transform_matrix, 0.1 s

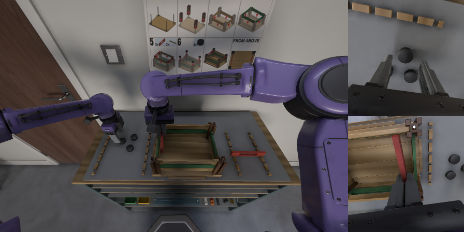R 429 43 188, -1 -1 -100, -5 100 -1, 7. L 499 270 67, 0 0 -100, 100 -2 0, 52. Base. Camera 130 0 592, 69 -1 -72, -1 -100 0
right matrix: -0.999 -0.052 -0.009 0.429 -0.052 0.999 -0.009 0.043 0.010 -0.009 -1.000 0.188; gripper: 0.007
left matrix: 0.023 1.000 0.000 0.499 1.000 -0.023 -0.001 0.270 -0.001 0.000 -1.000 0.067; gripper: 0.052
base: 0.000 0.000 0.000

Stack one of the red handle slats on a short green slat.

right matrix: -1.000 0.009 -0.001 0.428 0.009 1.000 -0.001 0.064 0.001 -0.001 -1.000 0.182; gripper: 0.000
left matrix: 0.023 1.000 0.000 0.499 1.000 -0.023 -0.001 0.269 -0.001 0.000 -1.000 0.067
